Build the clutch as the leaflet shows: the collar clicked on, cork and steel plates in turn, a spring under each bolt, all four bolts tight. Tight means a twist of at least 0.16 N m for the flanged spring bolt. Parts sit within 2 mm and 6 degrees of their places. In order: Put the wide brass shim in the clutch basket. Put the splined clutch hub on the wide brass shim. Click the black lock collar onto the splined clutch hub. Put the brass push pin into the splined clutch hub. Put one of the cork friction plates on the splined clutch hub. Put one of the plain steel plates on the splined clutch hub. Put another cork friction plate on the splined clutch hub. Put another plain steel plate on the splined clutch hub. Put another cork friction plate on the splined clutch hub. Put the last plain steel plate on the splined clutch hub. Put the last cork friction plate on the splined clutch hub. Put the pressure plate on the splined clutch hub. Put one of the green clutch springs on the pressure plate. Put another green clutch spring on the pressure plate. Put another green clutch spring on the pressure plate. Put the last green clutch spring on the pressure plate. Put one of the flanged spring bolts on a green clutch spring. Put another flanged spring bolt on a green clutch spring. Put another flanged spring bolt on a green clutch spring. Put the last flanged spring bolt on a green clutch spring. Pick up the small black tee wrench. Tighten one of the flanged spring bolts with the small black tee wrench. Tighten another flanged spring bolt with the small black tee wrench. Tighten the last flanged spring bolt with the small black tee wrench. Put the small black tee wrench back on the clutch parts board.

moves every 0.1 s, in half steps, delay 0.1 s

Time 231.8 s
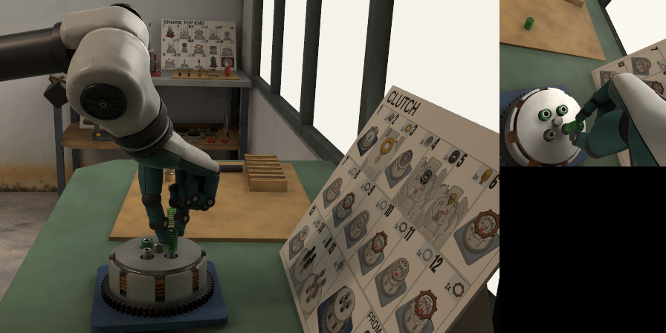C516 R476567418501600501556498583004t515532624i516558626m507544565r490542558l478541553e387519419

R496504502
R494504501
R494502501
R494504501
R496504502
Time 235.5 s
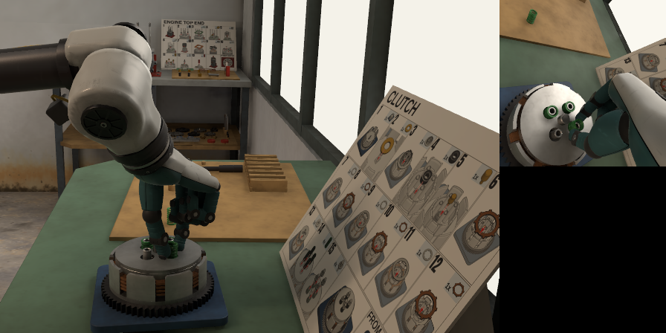C516 R476572418501600501556499583004t516532625i516558626m507544564r490543558l478541553e388520420

Rt500499500i500501500
Rt500497500i499503500
Rt500495500i499505500
R494492501t500493500i499510500m500499504r500498503l500498502
R493480502t500497500i500507500m500500504r500498504l500499504
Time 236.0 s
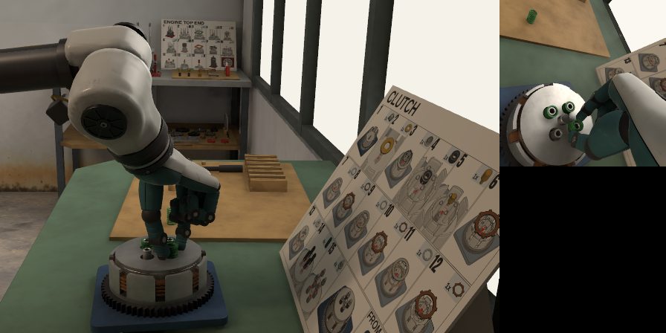C516 R476572418501600501556499583010t515528624i515562626m507544564r490542558l478541553e388520420

R493468505t499500500m500500504r500500504
R495462522t500502500m500500502r500500504l500500503
R496464543500500503500i500499500m500500502
R493472576498500506500m500500502l500500502
R490484602498502506500m500500502r500500502
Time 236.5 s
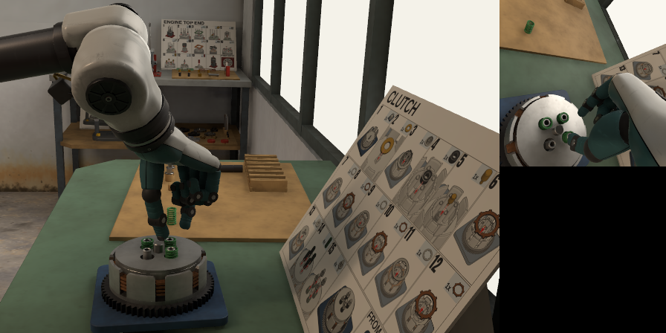C516 R475565424500600500556500583014t515527624i515567626m507544569r490541564l478540557e386521419

R484494623499502504500m500500502
R479500629m500500502r500499502l501499502
R474508633500502500500m499500502l501499501
R469516632501504498500m499500502
R467520625502506497500m500500502
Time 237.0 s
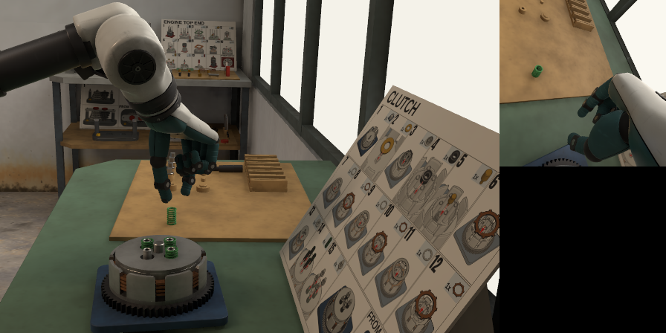C516 R471566456498600499558502582013t515527624i515567626m506544572r490540566l479539560e382535428

R466522616502506497500
R471526597m500500501
R477530574500504497500
R486534543
R493532518
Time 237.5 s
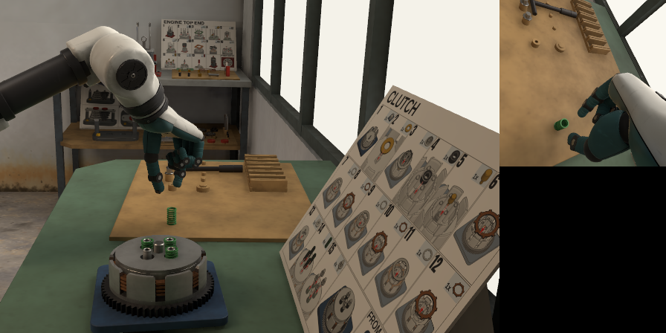C516 R465573481500600500561500579013t515527624i515567626m506544574r490540566l479539559e377547442

R498520503
R497506500
hold
hold
hold
